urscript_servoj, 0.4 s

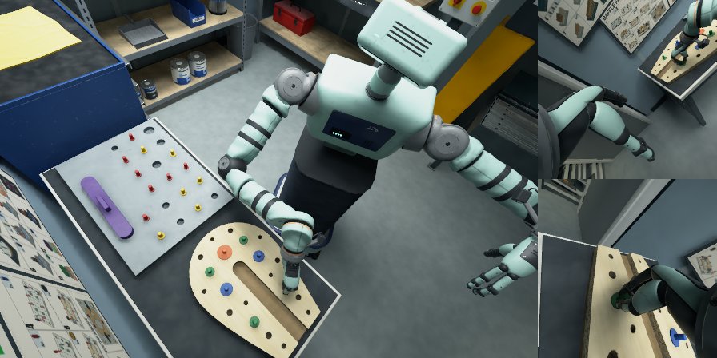R joints 62 30 -46 100 58 -97 78, 570 -34 45, 0 0 -100, 96 27 0, 4, tips 13 31 105, 18 49 106, 3 46 105. L joints 50 80 8 119 131 -118 61, 459 307 322, 0 0 -100, -91 42 0, 81, tips 13 10 103, 18 -89 104, 3 -90 105. Torso joints 155. Base. Camera 743 -134 794, -54 -8 -84, -34 93 13
servoj([1.0757, 0.5227, -0.8020, 1.7406, 1.0130, -1.7001, 1.3569]) # right
rq_move(243) # right
set_thumb([0.013, 0.031, 0.105]) # right
set_index([0.018, 0.049, 0.106]) # right
set_middle([0.003, 0.046, 0.105]) # right
servoj([0.8791, 1.3880, 0.1433, 2.0833, 2.2796, -2.0565, 1.0719]) # left
rq_move(0) # left
set_thumb([0.013, 0.010, 0.103]) # left
set_index([0.018, -0.089, 0.104]) # left
set_middle([0.003, -0.090, 0.105]) # left
set_torso([0.155])
set_base([0.000, 0.000, 0.0000])

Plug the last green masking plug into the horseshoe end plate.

servoj([1.0783, 0.5225, -0.8003, 1.7394, 1.0146, -1.7022, 1.3570]) # right
rq_move(230) # right
set_thumb([0.013, 0.029, 0.105]) # right
set_index([0.018, 0.052, 0.106]) # right
set_middle([0.003, 0.049, 0.105]) # right
servoj([0.8772, 1.3863, 0.1435, 2.0831, 2.2778, -2.0566, 1.0707]) # left
set_base([0.000, 0.000, -0.0002])
